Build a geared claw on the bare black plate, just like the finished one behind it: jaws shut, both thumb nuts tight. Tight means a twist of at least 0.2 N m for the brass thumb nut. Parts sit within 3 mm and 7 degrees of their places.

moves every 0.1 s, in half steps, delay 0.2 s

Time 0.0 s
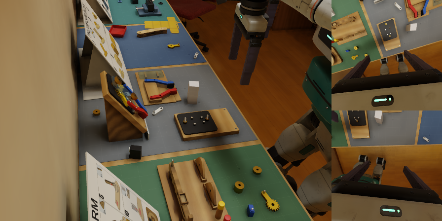C540 R589610498500600500495500600128e632537560 L561615434500600500494500600128e597555368

hold
B504500505
B515500519
B529501536
R493502497 L495504496 B541502550
B548503560
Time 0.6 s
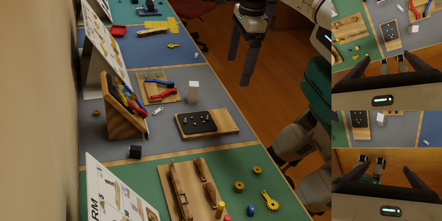C540 R584610494499600500491500600128e627537559 L558615430499600500490500599128e596555366

B551503564
B549502561
B542502552
B531502539
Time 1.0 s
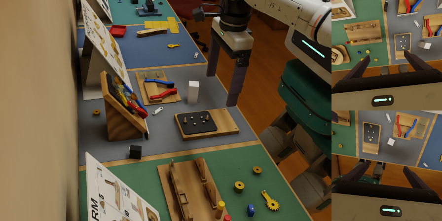C540 R556610474500600500473500596128e589537547 L543615406500600500472500596128e592555352

B517501523
hold
L501496506
R502500503 L500498504
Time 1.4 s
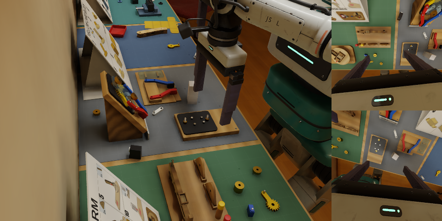C540 R542610461500600501463499593128e564537534 L536616391500600500462499593128e591555341

hold
hold
hold
hold
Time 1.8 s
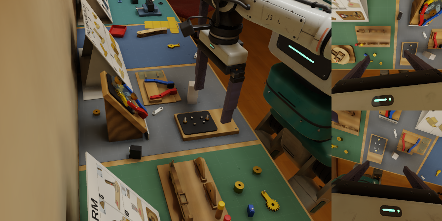C540 R543610462500600500463500593128e564537534 L536615393500600500463500593128e591555342

R480508498500496500460
R457516496500490500460
R439522493500484500460
R430528490500480500500e453524482
R425534490501480502460e444534483
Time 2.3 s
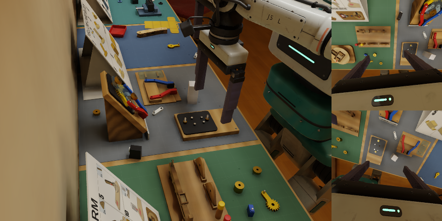C540 R539612461500600500460500592128e562538533 L536615393500600500463500593128e591555342

R425540490499480503460e451534481
R428546491498480501460e452540483
R434550489498480501460e454542484
R440558490499482503478e461534479
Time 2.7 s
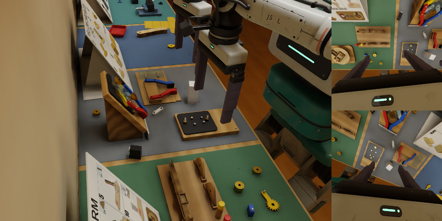C540 R523619459500600500447500584080e551544529 L536615393500600500463500593128e591555341

R446562489499484503500
R453570489501484502500
R461574491499486503500
R474560493498490501500
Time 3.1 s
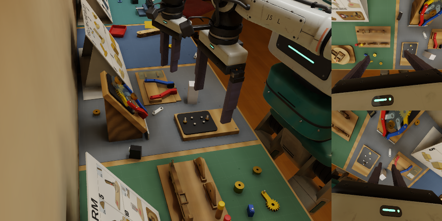C540 R510631457500600500435500576036e542552524 L536615393500600500463500593128e591555342

R485540495498494501500
R493520497
hold
R500500500
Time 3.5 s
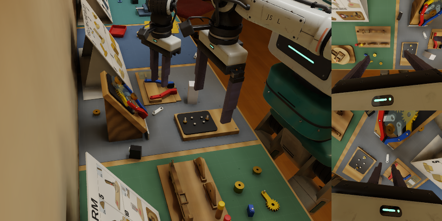C540 R504644456500600500429500571036e537557520 L536615393500600500463500593128e591555342

hold
R500502500500500500494
R500514500
R498528501500498500500
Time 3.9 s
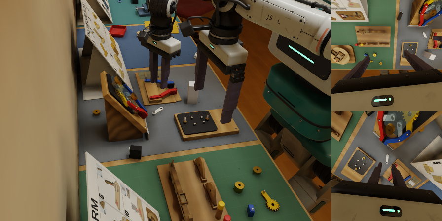C540 R503645455500600500429500570036e537557520 L536615393500600500463500593128e591555342

R498544501500496500500
R500556500500496500500
R500560500500496500500
R498560501500494500500
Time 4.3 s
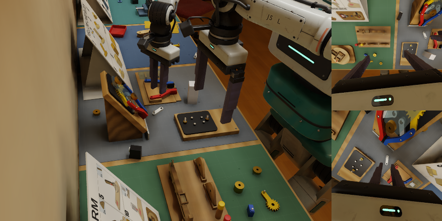C540 R503653456500600500428500569030e535559520 L536615393500600500463500593128e591555342

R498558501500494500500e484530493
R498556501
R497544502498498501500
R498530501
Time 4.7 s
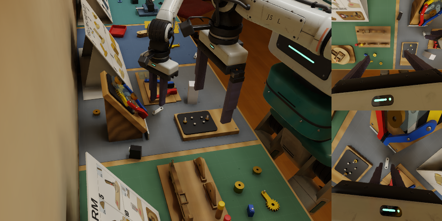C540 R503666456500600500425500566030e532565517 L536615393500600500463500593128e591555342

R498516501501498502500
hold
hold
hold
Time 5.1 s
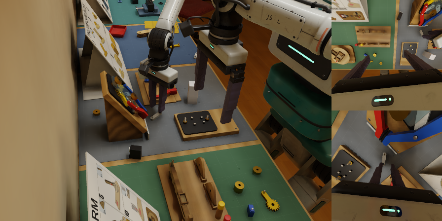C540 R503672456500600501424499565030e530568516 L536615393500600500463500593128e591555342

hold
R498496489500504500500
R498492478500508500500
R499492468500512500500
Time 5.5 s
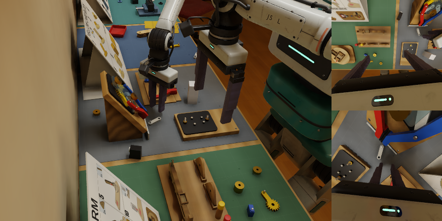C540 R503671456499600501425499566030e530568516 L536615393500600500463500593128e591555341

R497496462500514500500
R493502459500514500500
R496504467497512499500e492514479
R498502485e495514496
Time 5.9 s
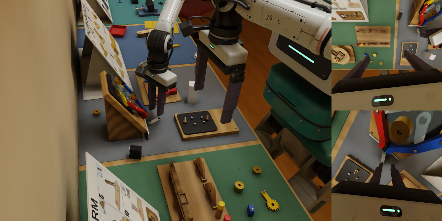C540 R502670448499600501431499572030e529567510 L536615393500600500463500593128e591555342

R499500498e498506501
Re498502501
R500502500500500500500
hold
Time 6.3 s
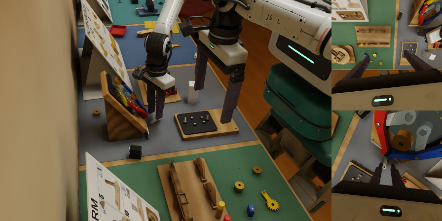C540 R501670445500600500434500575030e528569507 L536615393500600500463500593128e591555342

R500500500
L500504500
R500498500e504504502 L500510500e500512500
Re505510504 L500518500e500520500
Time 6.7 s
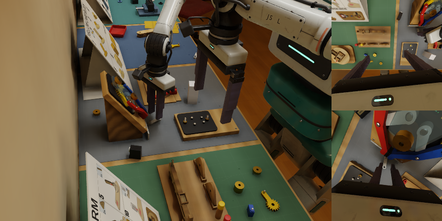C540 R501671445500600500434500575030e528569507 L536615393500600500463500593128e591555341

Re506514506 L500524500e501526502
Re506516506 L500528500e500530500
R500498500e507520507 L500534500e500534500
Re507522507 L500538500e500536500
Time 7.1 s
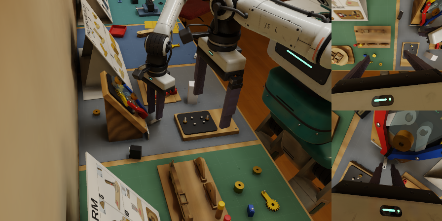C540 R501671445500600500434500575030e528571508 L536620393500600500463500593128e591559341

Re509522506 L500540500e500538500
Re509522506 L500538500e500540500
Re508524505 L500536500e500540500
Re508524505 L500534500e500536500
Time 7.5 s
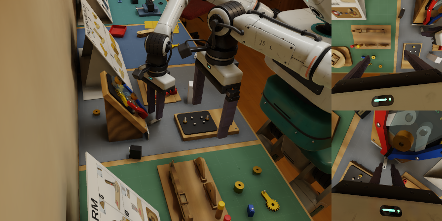C540 R501670445500600500434500575030e530576510 L536629393500600500463500593128e591567341

R500500500e507520503 L500530500e500530500
Re506516501 L500526500e500524500
R500502500e503512501 L500520500e500518500
Re503508501 L500512500e500512500
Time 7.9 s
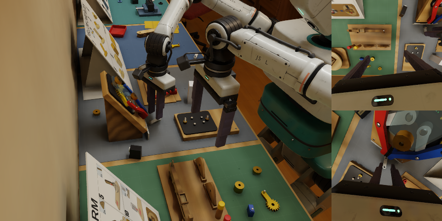C540 R501670445500600500434500575030e532581511 L536636393500600500463500593128e591575341

hold
hold
hold
hold
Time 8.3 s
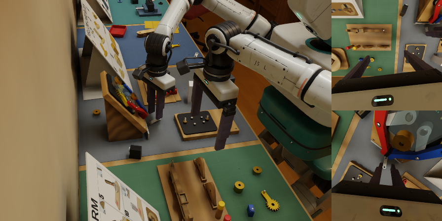C540 R501670445500600500434500575030e532582511 L536638393500600500463500593128e591577342

hold
R499502498500502500500
R500502496
R499504491502502499500
R499508491502504499500
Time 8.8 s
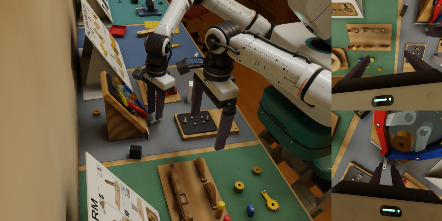C540 R501671445500600500435500576030e532582511 L536638393500600500463500593128e591577342

R499510491
R499508494e495510496
R500508496500502500500e494512499
R501512497e496510500
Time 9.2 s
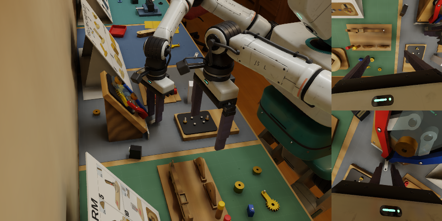C540 R501672443500600501436500577030e531583508 L536638393500600500463500593128e591577342

R500512496e496508500
R499510498e497506499
R499510498e497508499
R499512498e497508499
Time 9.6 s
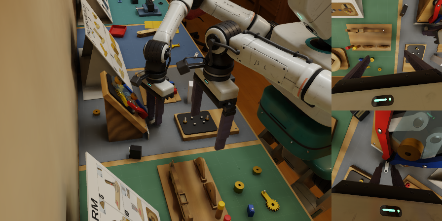C540 R501675442500600501437500577030e530585508 L536638393500600500463500593128e591577342

R500510500501502502500e498506501
R498506501e498504501
R500504500500500500500e498502501
hold
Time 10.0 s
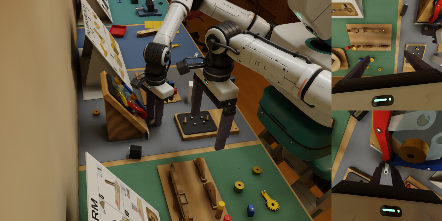C540 R501676442499600501437499578030e530587508 L536638393500600500463500593128e591577342

R500500500
hold
hold
hold
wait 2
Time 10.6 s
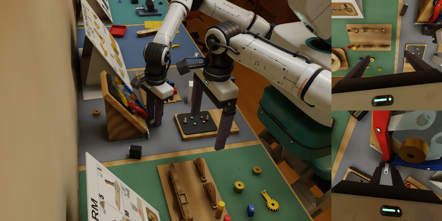C540 R501676442500600501437499578030e529587508 L536638393500600500463500593128e591577341

R502500499500500500470
hold
hold
hold
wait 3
